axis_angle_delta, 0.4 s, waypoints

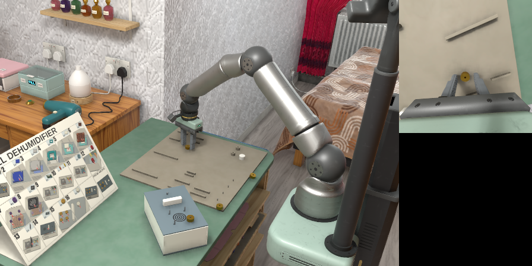R 610 -183 31, 0 0 -100, 96 -27 0, 39. Base. Camera -121 1188 921, 39 -79 -47, -88 -47 5

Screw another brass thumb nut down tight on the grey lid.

position: 0.1 0.0 -0.7; rotation: -0.07 -0.40 -0.91 0.2
base: 0.0 0.0 0.0
